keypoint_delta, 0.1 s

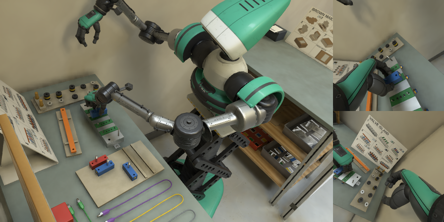R -230 678 1099, 0 100 -1, -81 -1 -59, 30, tips 15 24 124, 24 69 125, 6 69 125, -10 40 66, -21 39 59. L -154 881 888, -1 100 1, 61 1 -79, 19, tips 14 -30 124, 24 -64 125, 7 -65 125, -10 -43 56, -22 -42 51. Base. Camera 1801, 11 68 72, 99 -16 0

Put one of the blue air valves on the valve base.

R500500500504500503497500497t500500500i500500499m500500500r500500500l500500500 L499508500492501512511501488t501487496i499506498m500507497r500501500l500500500 B500500500
